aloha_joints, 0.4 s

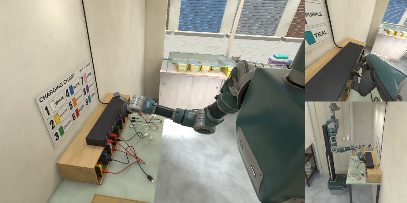R joints 5 30 5 95 -8 -72 96, 543 -464 142, 50 1 -86, 6 -100 3, 7, tips 17 32 107, 18 62 108, 7 45 62, -10 43 56, -22 42 51. Torso joints 903. Base. Camera 291 279 731, 8 -84 -54, -99 -12 3
[0.092, 0.525, 0.091, 1.652, -0.133, -1.248, 1.682, 0.08, 0.017, 0.032, 0.107, 0.018, 0.062, 0.108, 0.007, 0.045, 0.062, -0.010, 0.043, 0.056, -0.022, 0.042, 0.051, 0.903, 0.000, 0.000, 0.000]

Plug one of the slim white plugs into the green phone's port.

[-0.125, 0.419, 0.241, 1.805, -0.272, -1.014, 1.903, 0.10, 0.017, 0.029, 0.106, 0.017, 0.065, 0.108, 0.006, 0.043, 0.071, -0.010, 0.041, 0.062, -0.022, 0.040, 0.055, 0.903, 0.000, 0.000, -0.002]
